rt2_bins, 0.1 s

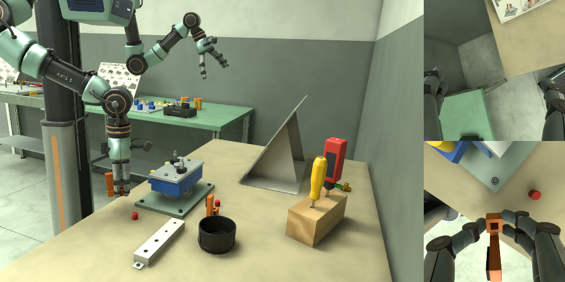R 222 -425 56, 0 0 -100, 34 -94 0, 17, tips 0 -18 145, 12 17 146, -12 17 146. L 462 259 340, 47 0 -88, -62 -71 -33, 126, tips 0 75 145, 12 -74 147, -12 -74 147. Base. Camera 452 -1171 418, 1 96 -28, 100 1 5

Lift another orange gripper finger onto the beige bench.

0 128 128 122 128 128 129 250 128 128 128 128 128 128 128 128 128 128 128 128 128 128 128 0 128 128 128 128 128 128 128 128 128 128 128 128
